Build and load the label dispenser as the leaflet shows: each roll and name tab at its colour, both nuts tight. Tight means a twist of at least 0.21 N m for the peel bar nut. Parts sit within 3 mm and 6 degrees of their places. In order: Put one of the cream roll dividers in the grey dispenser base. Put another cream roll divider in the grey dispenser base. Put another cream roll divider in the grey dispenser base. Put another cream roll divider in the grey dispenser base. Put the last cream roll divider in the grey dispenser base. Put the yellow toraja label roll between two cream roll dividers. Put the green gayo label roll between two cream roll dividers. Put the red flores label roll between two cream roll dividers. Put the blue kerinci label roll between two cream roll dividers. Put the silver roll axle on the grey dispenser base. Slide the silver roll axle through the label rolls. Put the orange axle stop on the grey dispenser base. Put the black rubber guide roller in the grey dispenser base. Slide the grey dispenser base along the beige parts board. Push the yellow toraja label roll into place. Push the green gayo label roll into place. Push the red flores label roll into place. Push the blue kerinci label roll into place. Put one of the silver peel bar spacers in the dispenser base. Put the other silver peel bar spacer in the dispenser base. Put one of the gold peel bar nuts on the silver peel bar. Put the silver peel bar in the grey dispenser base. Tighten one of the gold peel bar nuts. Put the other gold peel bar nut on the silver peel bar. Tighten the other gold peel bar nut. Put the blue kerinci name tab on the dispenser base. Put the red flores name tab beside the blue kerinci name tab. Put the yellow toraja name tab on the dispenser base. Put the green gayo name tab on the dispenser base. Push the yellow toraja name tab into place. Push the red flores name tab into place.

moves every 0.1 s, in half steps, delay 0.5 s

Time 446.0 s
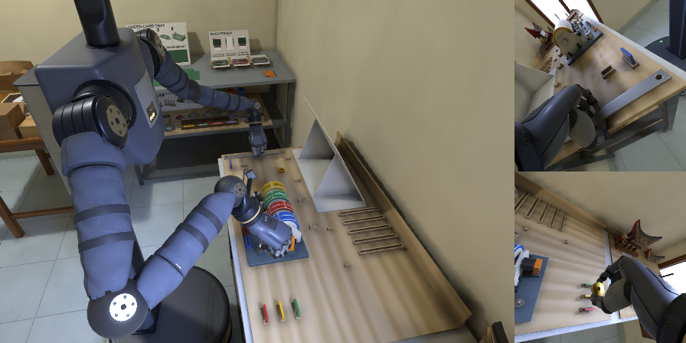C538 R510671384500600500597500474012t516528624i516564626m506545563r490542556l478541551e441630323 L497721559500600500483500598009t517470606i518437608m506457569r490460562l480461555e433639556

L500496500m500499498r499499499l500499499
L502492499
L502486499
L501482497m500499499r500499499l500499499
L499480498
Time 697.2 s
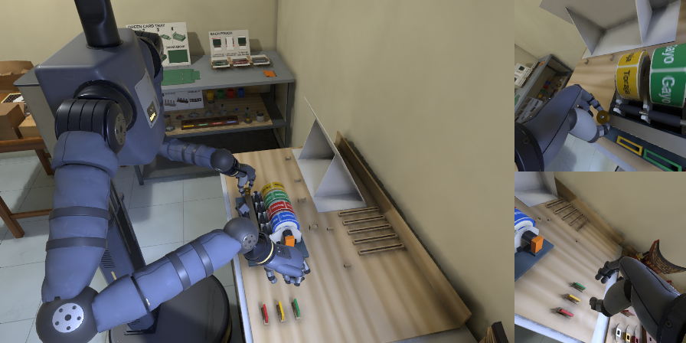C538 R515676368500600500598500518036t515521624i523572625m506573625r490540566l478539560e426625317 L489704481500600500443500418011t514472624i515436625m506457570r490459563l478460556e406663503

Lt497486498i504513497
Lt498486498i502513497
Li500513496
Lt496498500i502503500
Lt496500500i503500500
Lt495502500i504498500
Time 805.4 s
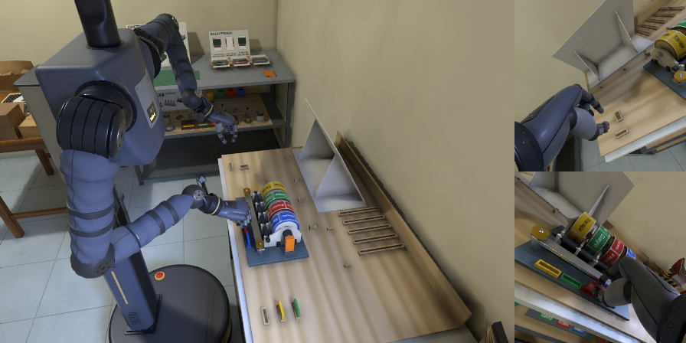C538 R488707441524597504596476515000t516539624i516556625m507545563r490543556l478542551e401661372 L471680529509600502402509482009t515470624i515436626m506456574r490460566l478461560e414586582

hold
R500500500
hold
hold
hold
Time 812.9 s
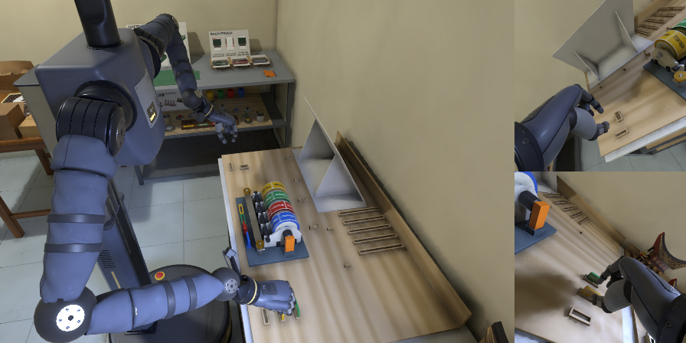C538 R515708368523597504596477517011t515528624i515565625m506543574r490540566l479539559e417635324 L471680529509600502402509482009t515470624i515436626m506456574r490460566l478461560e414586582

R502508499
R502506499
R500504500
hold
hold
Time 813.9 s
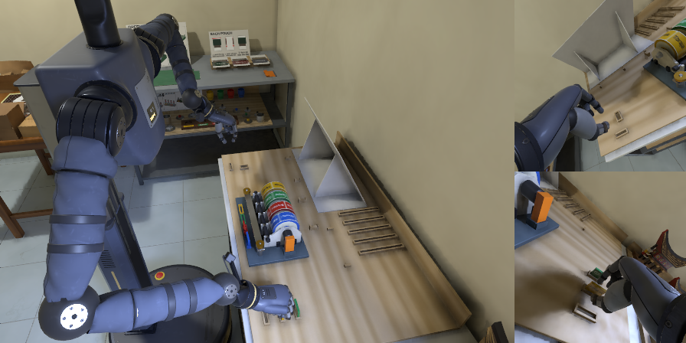C538 R514713368523597504596477517011t515528624i515565625m506543574r490540566l479539559e417637326 L471680529509600502402509482009t515470624i515436626m506456574r490460566l478461560e414586582

hold
Rt500506500i500496500
Rt500505500i500495500
Rt500505500
Rt500505500i501495500
Rt500505500i501495500
Rt500505500i501495500
Rt500504499i500497499
R500500500t501508497i501493497m500500498r500500498l500500498
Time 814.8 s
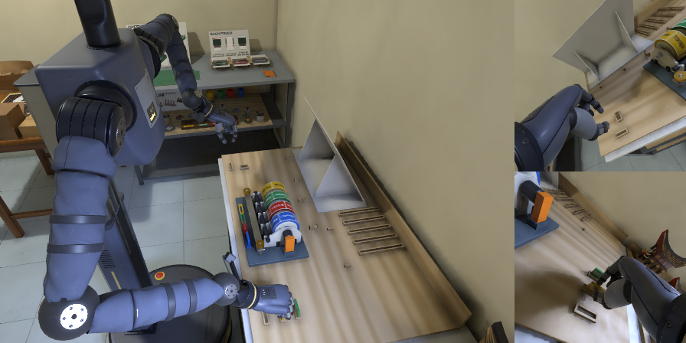C538 R514713368523597504596477517001t515535625i516560625m506543574r490540566l479539559e417637326 L471680529509600502402509482009t515470624i515436626m506456574r490460566l478461560e414586582

Rt501512495i502489495m500500497r500500497l501500497
Rm500500497
Rt501512496i502488496m500500497r500500497l501501497
Rm500500497r500500497
Rm500500497l500500498
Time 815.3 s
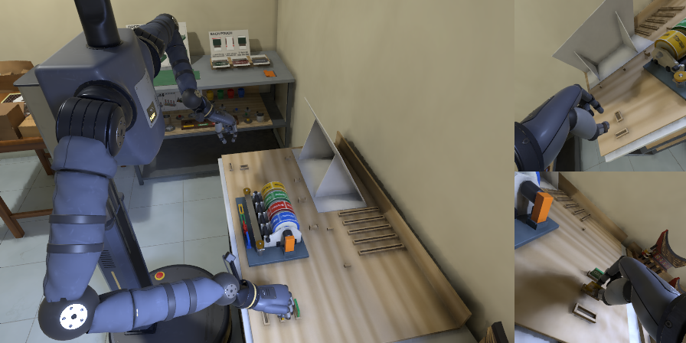C538 R514712368523597504596477517000t515539625i516557626m506543574r490540566l479539559e416637326 L471680529509600502402509482009t515470624i515436626m506456574r490460566l478461560e414586582

Rm500500497r500500497l500500498
hold
Rm500500497r500501497l500501498
hold
Rm500500497r500501498l500501498
hold
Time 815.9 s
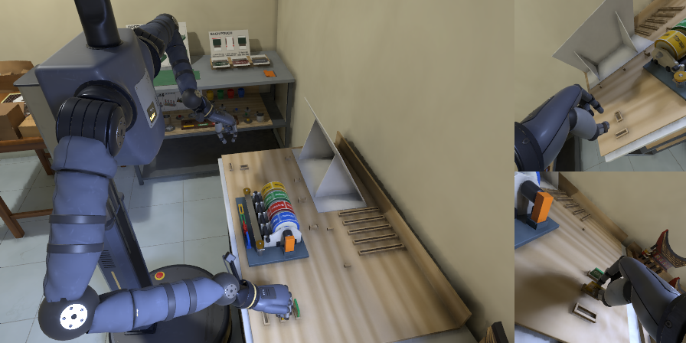C538 R514712368523597504596477517000t515539625i517555625m506544568r490540560l479540554e416637326 L471680529509600502402509482009t515470624i515436626m506456574r490460566l478461560e414586582

R500498500
R502496499m500501498r500501499l500501500
R502494499
R500492500
R500488500i501489496r499502499
R500484500
R500482500
R500482500
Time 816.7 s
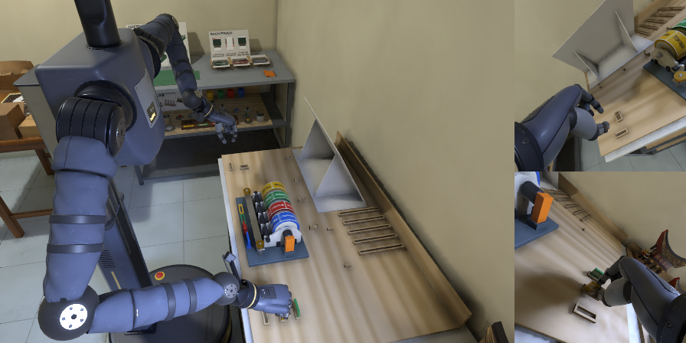C538 R515712368523597504596477517000t515539625i517555625m506544564r490541557l478541551e417637326 L471680529509600502402509482009t515470624i515436626m506456574r490460566l478461560e414586582

R500482500t502513495
R500480500e508482484
R499482498
R499486498
R499492498
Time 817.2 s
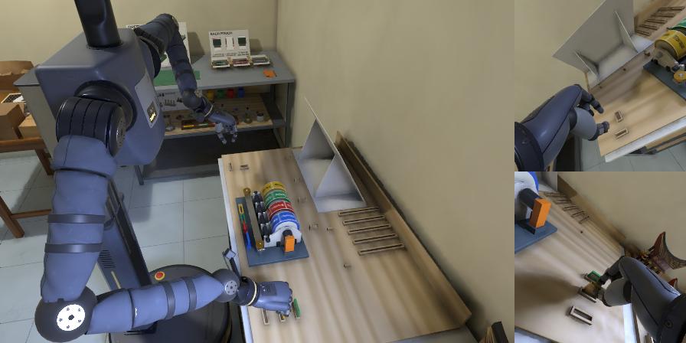C538 R515709368523597504596477517000t515539625i516555625m506545562r490543556l478542551e417635325 L471680529509600502402509482009t515470624i515436626m506456574r490460566l478461560e414586582

R500496500
hold
hold
hold
R499492503
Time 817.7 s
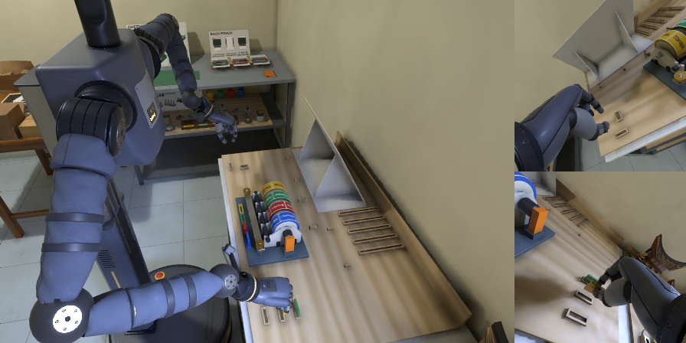C538 R515704367523597504596477517000t515539624i516555625m506545562r490543556l478542551e418632321 L471680529509600502402509482009t515470624i515436626m506456574r490460566l478461560e414586582

R497484508
R492476518
R484474530499502503500
R471478546
R459484562
R453486575
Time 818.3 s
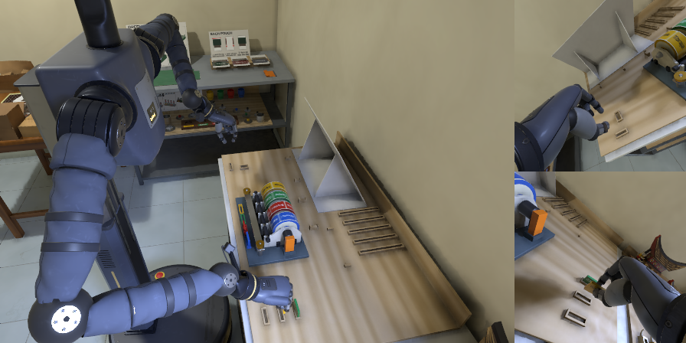C538 R515702368523597504596477517000t515539624i516555625m506545562r490543556l478542551e418631321 L471680529509600502402509482009t515470624i515436626m506456574r490460566l478461560e414586582

R449486581
R448490584
R452492582
R461494585
R473498587
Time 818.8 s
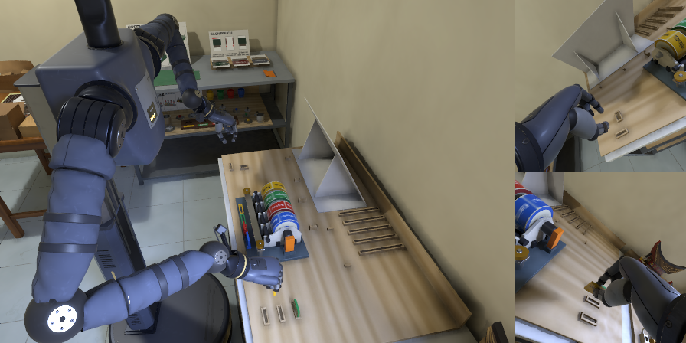C538 R507697380522598503596478516000t515539624i516555625m506545562r490543556l478542551e414633323 L471680529509600502402509482009t515470624i515436626m506456574r490460566l478461560e414586582

R481500590e496548571
R485500595
R481502596
R477504596
R477502596e495530582
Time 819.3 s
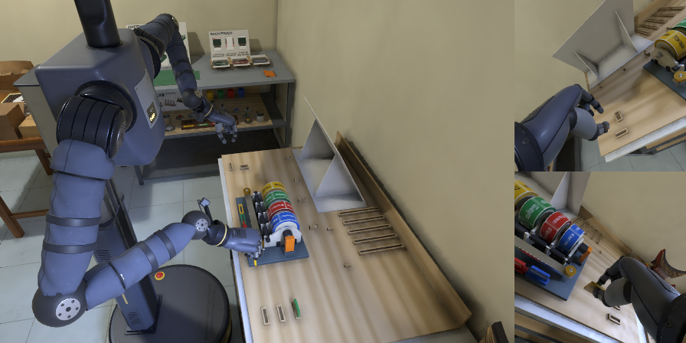C538 R495694402522598503596478516000t515539624i516555625m506545562r490543556l478542551e406645336 L471680529509600502402509482009t515470624i515436626m506456574r490460566l478461560e414586582

R479500597
R484502599e504522585
R485504601e525520572
R486502599e529516566
R484502593
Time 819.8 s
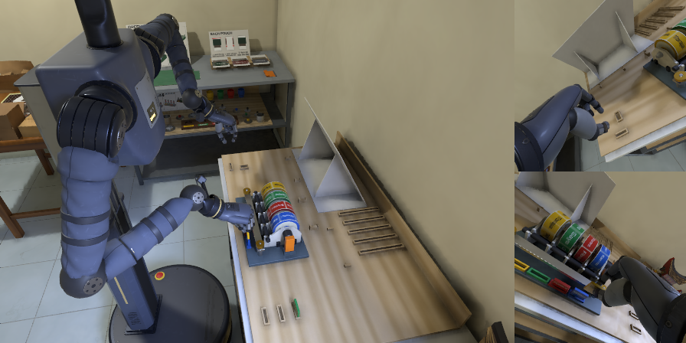C538 R490695428522598503596478516000t515540624i516555625m506545562r490543556l478542551e403657358 L471680529509600502402509482009t515470624i515436626m506456574r490460566l478461560e414586582

R484508576t503512496
R487512557
R494518537
R500522522
R502524510
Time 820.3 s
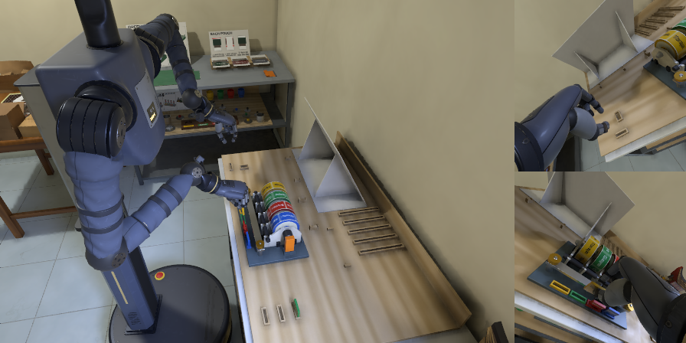C538 R485696454522598503596478516000t515540624i516555625m506545562r490543556l478542551e407663378 L471680529509600502402509482009t515470624i515436626m506456574r490460566l478461560e414586582

R500522504
R498522501
R499520498e507502495
R501516497
R502510499
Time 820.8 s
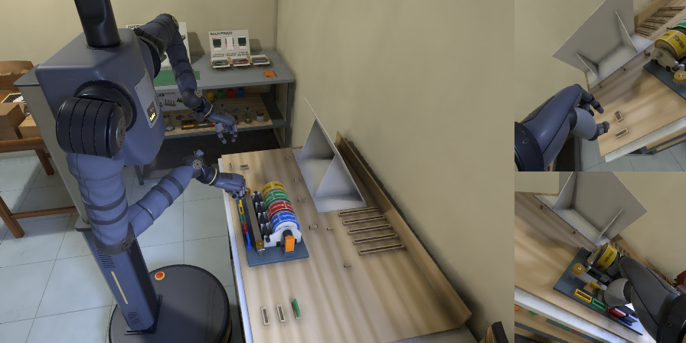C538 R483700466522598503596478516000t516539624i516555625m506545562r490543556l478542551e407663390 L471680529509600502402509482009t515470624i515436626m506456574r490460566l478461560e414586582

hold
hold
hold
hold
hold
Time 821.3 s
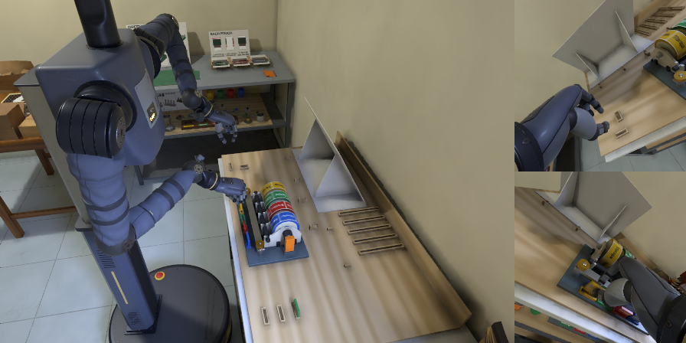C538 R483705466522598504596478516000t516539624i516555625m506545562r490543556l478542551e408663390 L471680529509600502402509482009t515470624i515436626m506456574r490460566l478461560e414586582

R500502500
hold
R499502498
R499502498
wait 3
R500502500
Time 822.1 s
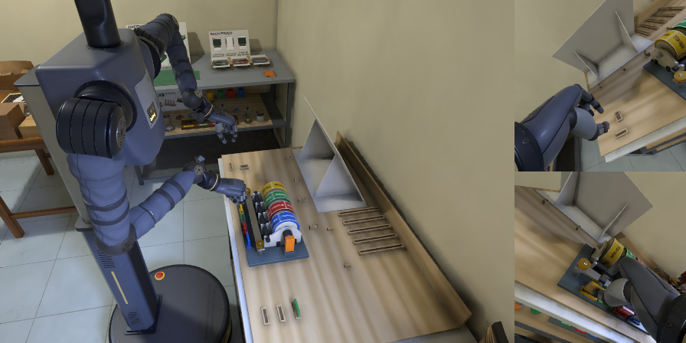C538 R483706466522598504596478516000t516539624i516555625m506545562r490543556l478542551e408663390 L471680529509600502402509482009t515470624i515436626m506456574r490460566l478461560e414586582

hold
R502502499t501512496
hold
R500502500
R498504501
hold
R498504501
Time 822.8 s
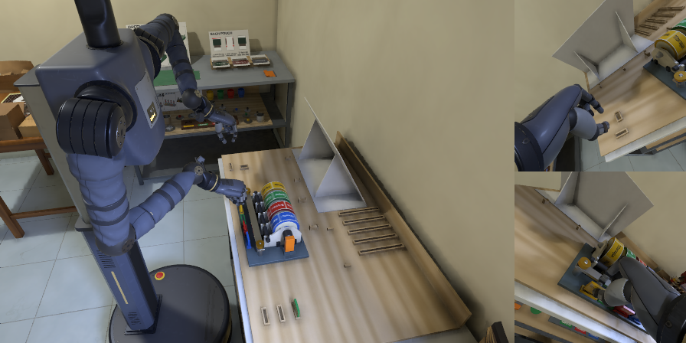C538 R483706466522598503596478516000t516539624i516555625m506545562r490543556l478542551e408663390 L471680529509600502402509482009t515470624i515436626m506456574r490460566l478461560e414586582

hold
R500502500
R500502500
hold
hold
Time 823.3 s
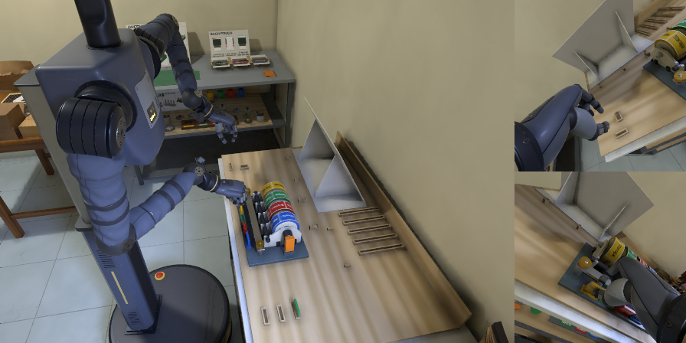C538 R483707466522598503596478516000t515539624i516555625m506545562r490543556l478542551e408663390 L471680529509600502402509482009t515470624i515436626m506456574r490460566l478461560e414586582

R500502500
hold
R500502500
R500502500
R500502500
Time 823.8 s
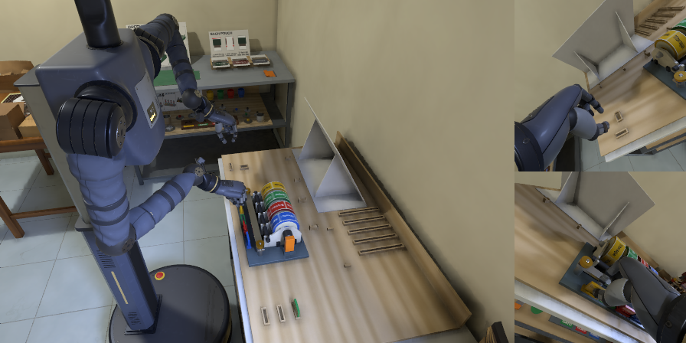C538 R483708466522598503596478516000t515539624i516555625m506545562r490543556l478542551e408663390 L471680529509600502402509482009t515470624i515436626m506456574r490460566l478461560e414586582

R500502500
R500504500
hold
R498502501
hold
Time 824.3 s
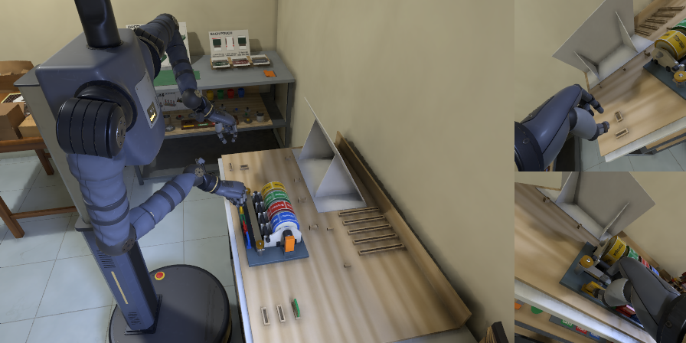C538 R483708466522598504596478516000t515539624i516555625m506545562r490543556l478542551e408663390 L471680529509600502402509482009t515470624i515436626m506456574r490460566l478461560e414586582

hold
hold
hold
hold
R499502498
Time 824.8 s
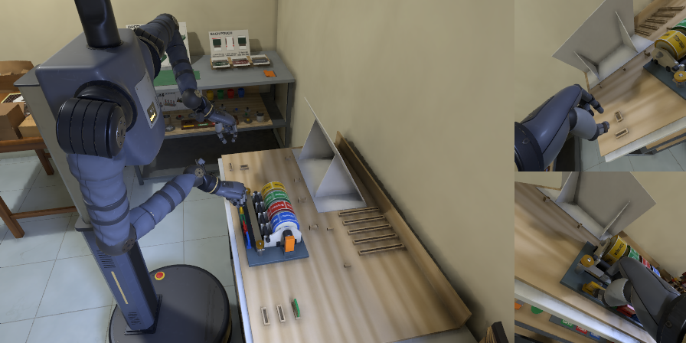C538 R483709466522598503596478516000t515539624i516555625m506545562r490543556l478542551e408663390 L471680529509600502402509482009t515470624i515436626m506456574r490460566l478461560e414586582

hold
R500502500
R500504500
hold
R500500500
hold
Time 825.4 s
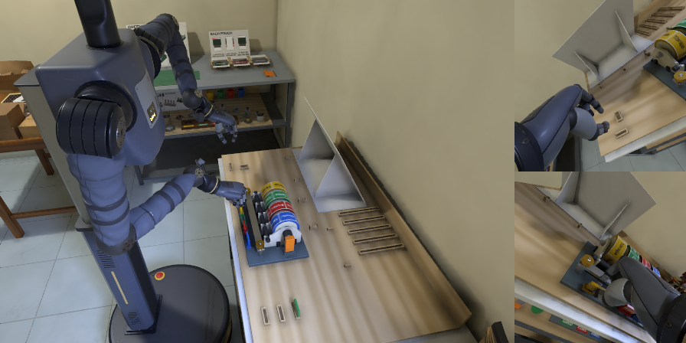C538 R483709466522598504596478516000t515540624i516555625m506545562r490543556l478542551e408663390 L471680529509600502402509482009t515470624i515436626m506456574r490460566l478461560e414586582

R500500500
hold
hold
hold
Rt501507498i501492498
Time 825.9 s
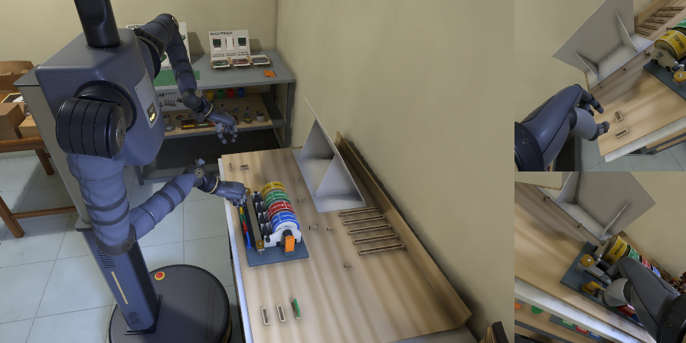C538 R483709466522598504596478516000t515540624i516555625m506545562r490543556l478542551e408663390 L471680529509600502402509482009t515470624i515436626m506456574r490460566l478461560e414586582

R497500499t500502500i500498500
Rt500499500i500501500
R495500498t500498500i500502500
R497498499t500496499i500503499
R498496501t500494500i499505499m500500501r500499501l500500501
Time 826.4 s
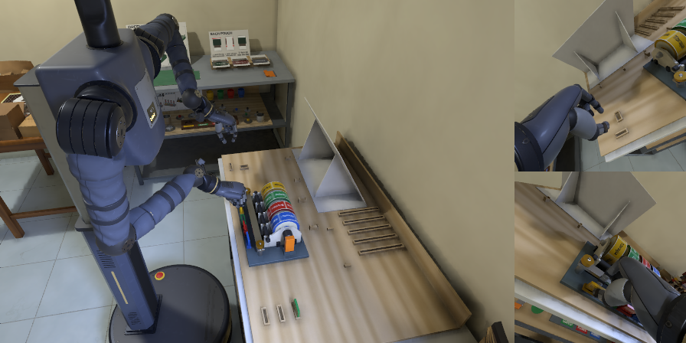C538 R483709466522598504596478516000t515540624i516556626m506545562r490543556l478542551e408663390 L471680529509600502402509482009t515470624i515436626m506456574r490460566l478461560e414586582

R499490503t500493500i499506499m500499505r500498504l501498503
R500486500i499504500m500497506r500499503l501497504
R502482499i500501500m500499507r500499506l500499504
R502482499m500500504l500500503
R502486499m500500503l500500503
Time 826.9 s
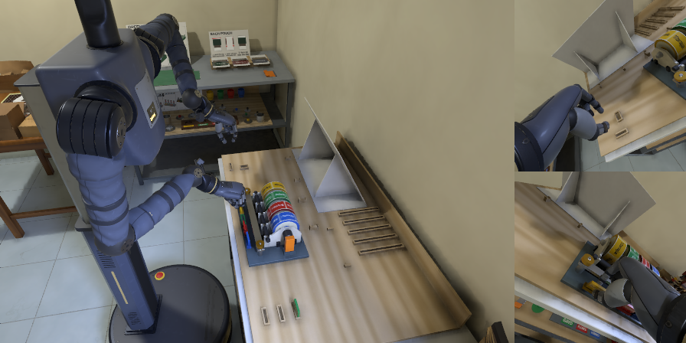C538 R482709466522598503596478516001t515536624i516559626m506545562r490543556l478542551e408663390 L471680529509600502402509482009t515470624i515436626m506456574r490460566l478461560e414586582

Rm500500502r500500502
Rm500500502r500500502l500500502
Rm500500502r500500502
Rt500497500i499502500
R499492498m500501502r500499501l501499501
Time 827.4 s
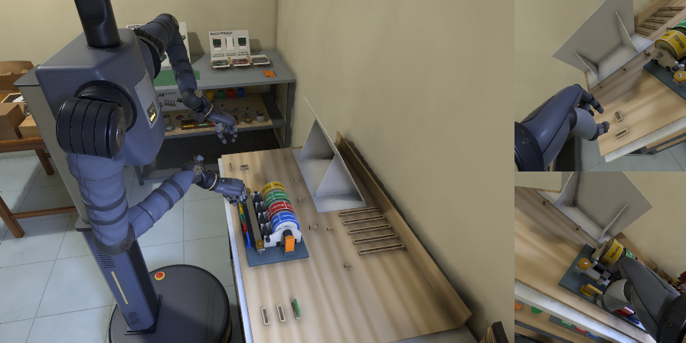C538 R483705466522598504596478516008t515530624i515564625m507543570r490541563l478540556e407663390 L471680529509600502402509482009t515470624i515436626m506456574r490460566l478461560e414586582

R500482496t500498500i500502500
R501470491
R503464481
R507470460
R512480439
R516490418e503496428
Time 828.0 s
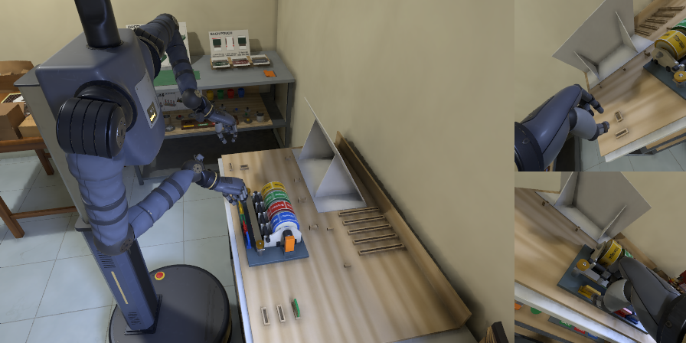C538 R483703466522598503596478516011t515528624i515565625m507543574r490540566l479539559e407663390 L471680529509600502402509482009t515470624i515436626m506456574r490460566l478461560e414586582

R518494406
R520498401
R519498404
R520496406e507478413
R520494407
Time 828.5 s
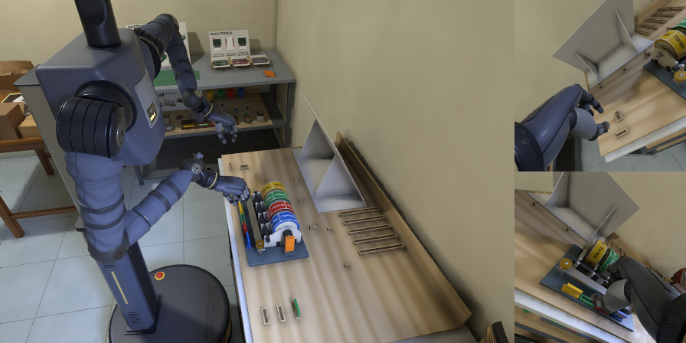C538 R484696456522598504596478516012t515528624i515566625m507544574r490540566l479539560e406663384 L471680529509600502402509482009t515470624i515436626m506456574r490460566l478461560e414586582

R520494406
R516496403500498500500
R517500404e505450412
R519502410
R531504418
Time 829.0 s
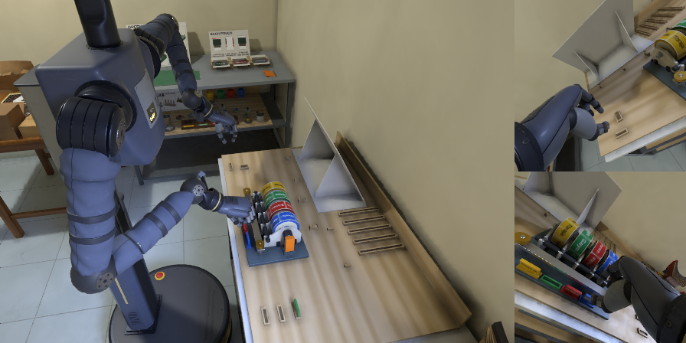C538 R490695430522598504596478517012t515528624i515566625m507544574r490540566l479539560e407659361 L471680529509600502402509482009t515470624i515436626m506456574r490460566l478461560e414586582

R545506425
R558508431e536470457
R564510435
R564510435
R561508434
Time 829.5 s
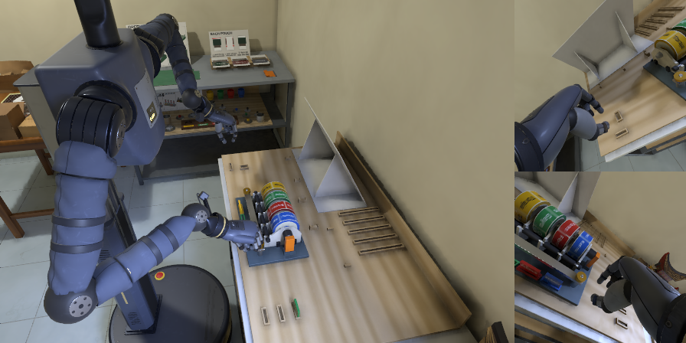C538 R495695405522598504596478517012t515528624i515566625m507544574r490540566l479539560e409648339 L471680528509600502402509482009t515470624i515436626m506456574r490460566l478461560e414586582

R558508435e537472474
R555510439
R551512445
R540514451
R525520466
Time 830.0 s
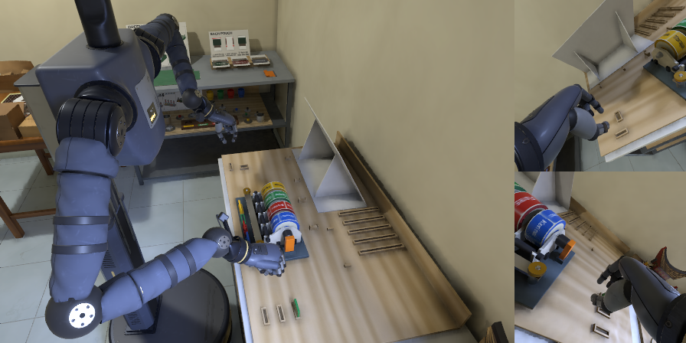C538 R511697387522598504596478517012t515528624i515566625m507544574r490540566l479539560e418639328 L471680529509600502402509482009t515470624i515436626m506456574r490460566l478461560e414586582

R510526483
R503526492
R502524495
R502520495
R502514495
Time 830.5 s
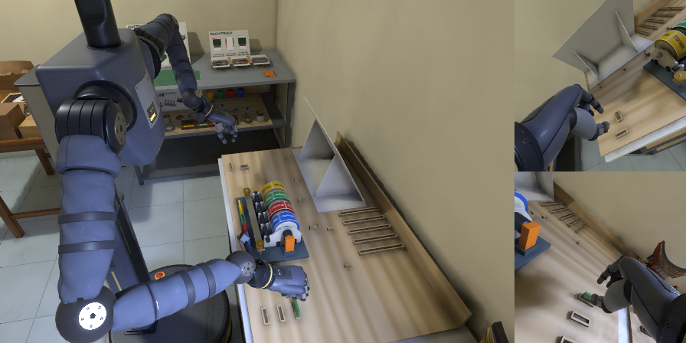C538 R524701372522598504596478517012t515528624i515566625m507544574r490540566l479539560e427634323 L471680529509600502402509482009t515470624i515436626m506456574r490460566l478461560e414586582

R501506497
R500502500
hold
hold
hold
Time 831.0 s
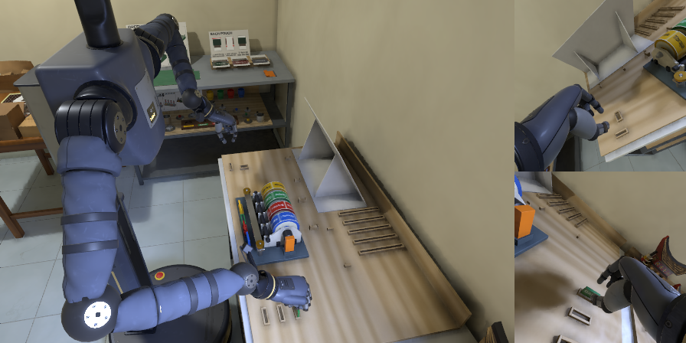C538 R525707370522598504596478517012t515528624i515566625m507544574r490540566l479539560e428636325 L471680529509600502402509482009t515470624i515436626m506456574r490460566l478461560e414586582

R500504500
R500508500
R500510500
R500512500
R499514498
R499512498
R500510500
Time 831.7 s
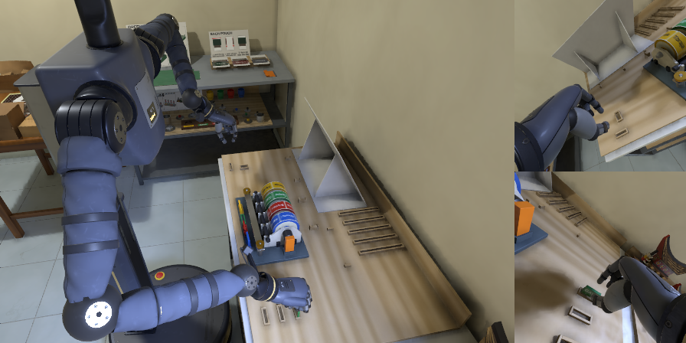C538 R525708370522598504596478517012t515528624i515566625m507544574r490540566l479539560e428636325 L471680529509600502402509482009t515470624i515436626m506456574r490460566l478461560e414586582

R501508502
R501506502
R500504500
hold
R499502498
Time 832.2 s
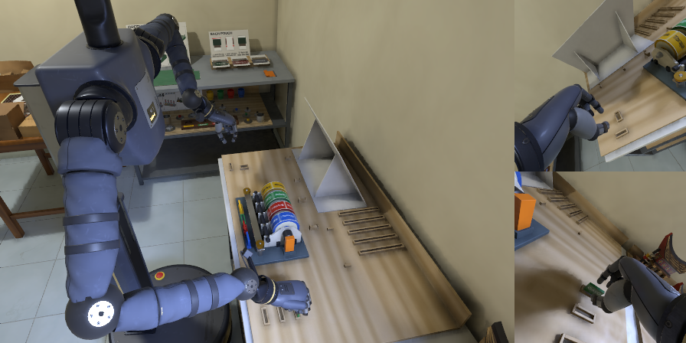C538 R525711370522598504596478517012t515528624i515566625m507544574r490540566l479539560e427638327 L471680529509600502402509482009t515470624i515436626m506456574r490460566l478461560e414586582

hold
hold
hold
hold
hold
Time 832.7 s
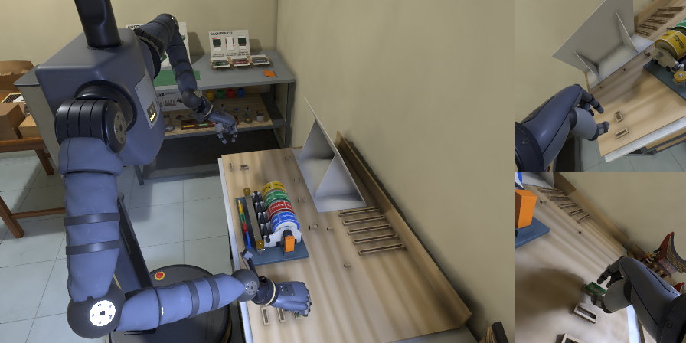C538 R525713370522598504596478517012t515528624i515566625m507544574r490540566l479539560e427639328 L471680529509600502402509482009t515470624i515436626m506456574r490460566l478461560e414586582

Rt500506500i500496500
hold
R498500501i500495500
Rt500505500i500495500
R500500500t500504500i500495500
Rt500504500i500495500
Rt500505500i501495500
Ri501495500
Rt500502499i500498499
